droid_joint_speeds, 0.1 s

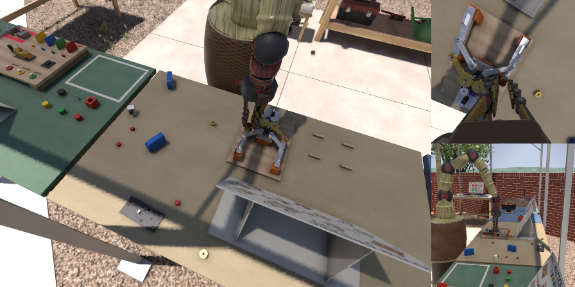R joints -2 9 42 106 0 23 -9, 472 18 932, 0 0 -100, 20 -98 0, 20. Torso joints 315. Base. Camera 950 -89 1501, -55 -1 -83, -7 100 4

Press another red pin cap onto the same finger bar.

[0.12, 0.06, -0.11, -0.14, 0.00, 0.18, -0.12, 0.85, 0.000, 0.000, 0.000, 0.00]
